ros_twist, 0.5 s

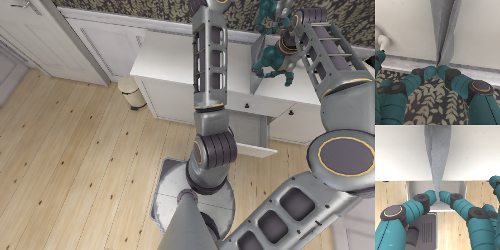R 262 693 1078, 6 26 -96, 100 1 7, 0, tips 0 -15 232, 37 124 232, 0 12 235, -37 124 232. L 269 1035 1081, 19 24 -95, -98 -1 -20, 0, tips 0 14 232, 37 -124 232, 0 -13 235, -37 -124 232. Camera -39 65 1739, -7 36 -93, 98 19 0

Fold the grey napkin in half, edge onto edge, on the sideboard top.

right_twist: {linear: {x: -0.002, y: 0.001, z: 0.000}, angular: {x: 0.00, y: 0.00, z: 0.00}}
right_gripper: {position: 0.000}
right_thumb: {thumb_x: 0.000, thumb_y: 0.000, thumb_z: 0.000}
right_index: {index_x: 0.000, index_y: 0.000, index_z: 0.000}
right_middle: {middle_x: 0.000, middle_y: 0.000, middle_z: 0.000}
right_ring: {ring_x: 0.000, ring_y: 0.000, ring_z: 0.000}
left_twist: {linear: {x: -0.004, y: 0.000, z: 0.000}, angular: {x: 0.00, y: 0.00, z: 0.00}}
left_gripper: {position: 0.000}
left_thumb: {thumb_x: 0.000, thumb_y: 0.000, thumb_z: 0.000}
left_index: {index_x: 0.000, index_y: 0.000, index_z: 0.000}
left_middle: {middle_x: 0.000, middle_y: 0.000, middle_z: 0.000}
left_ring: {ring_x: 0.000, ring_y: 0.000, ring_z: 0.000}
